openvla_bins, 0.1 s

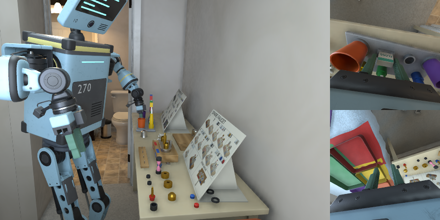R -249 118 660, 22 95 23, -4 -22 97, 33. L -173 78 1717, 13 96 24, -8 -23 97, 47. Base. Camera 1317, 4 -97 -22

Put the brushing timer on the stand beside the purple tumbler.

128 128 128 128 128 128 77 128 114 125 128 128 128 116 128 128 128
